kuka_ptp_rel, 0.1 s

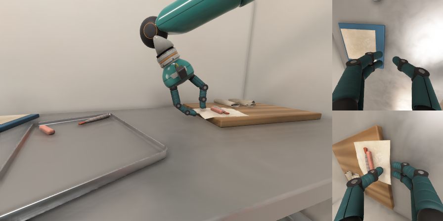R joints 131 53 -107 91 100 -98 -19, 523 -235 885, -10 -52 -85, 17 83 -53, 19, tips 0 -19 146, 12 18 146, -12 18 146. L joints 116 92 -79 113 97 -81 48, 507 308 935, 19 0 -98, -98 1 -19, 21, tips 0 20 145, 12 -19 146, -12 -18 147. Torso joints 381. Base. Head -18 12. Camera 184 -29 958, 93 -30 -21, -31 -95 0

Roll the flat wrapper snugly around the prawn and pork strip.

R: PTP_REL {A1 -0.25, A2 0.00, A3 -0.04, A4 0.02, A5 -0.19, A6 0.20, A7 0.05}
R: GRIP(18.9)
L: GRIP(21.8)
